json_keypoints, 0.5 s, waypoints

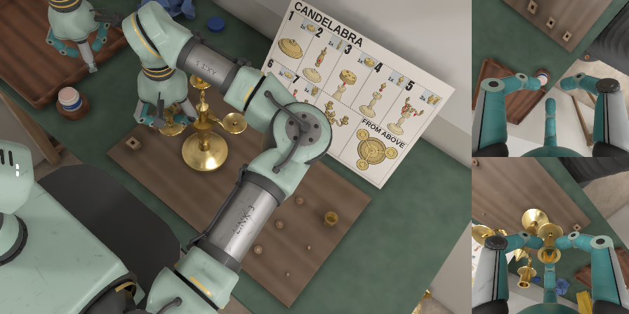R 384 87 244, 0 -1 -100, -20 98 -1, 20, tips 0 -21 131, 16 8 131, -14 7 131. L 370 305 271, 0 0 -100, -43 -90 0, 35, tips 0 25 132, 22 -12 132, -22 -12 132. Base. Camera 73 -321 1011, 38 28 -88, 64 -77 3
{"right": {"points": [384.5, 88.1, 363.9, 388.0, 67.1, 244.1, 379.8, 106.1, 243.7], "thumb": [0.0, -20.6, 130.8], "index": [15.9, 8.1, 131.2], "middle": [-13.8, 6.6, 131.4]}, "left": {"points": [370.3, 305.0, 391.0, 358.2, 280.2, 271.1, 381.8, 329.4, 270.9], "thumb": [0.0, 25.5, 132.3], "index": [21.8, -12.5, 132.5], "middle": [-22.0, -12.5, 132.1]}, "base": [0.0, 0.0, 0.000]}

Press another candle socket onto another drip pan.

{"right": {"points": [387.6, 93.0, 342.5, 387.3, 76.4, 223.0, 382.1, 101.2, 222.2], "thumb": [0.0, -14.0, 127.3], "index": [6.8, -0.7, 124.2], "middle": [-5.0, 2.2, 124.9]}, "left": {"points": [370.3, 305.4, 390.8, 358.3, 280.6, 270.9, 381.8, 329.6, 270.8], "thumb": [0.0, 25.7, 131.6], "index": [21.9, -12.1, 131.9], "middle": [-21.7, -12.7, 131.8]}, "base": [-0.1, 0.1, 0.000]}
